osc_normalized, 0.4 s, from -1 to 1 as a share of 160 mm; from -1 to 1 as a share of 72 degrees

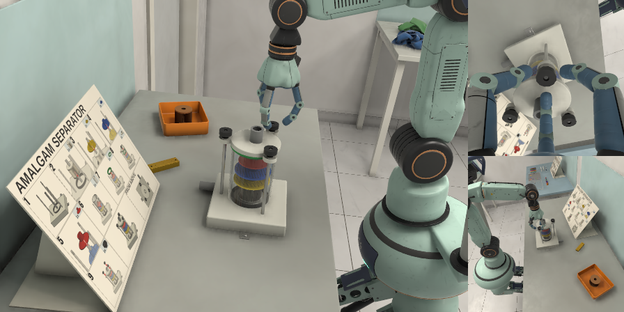R 331 -2 220, 0 0 -100, -48 88 0, 42, tips 0 -29 147, 25 14 147, -25 15 146. Base. Camera 487 968 685, -6 -86 -51, -100 3 7

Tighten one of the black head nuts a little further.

[0.000, -0.001, -0.066, 0.000, 0.000, 0.011, 0.57, 0.000, 0.030, 0.006, -0.013, -0.005, 0.010, 0.012, -0.008, 0.010, 0.000, 0.000, 0.000]
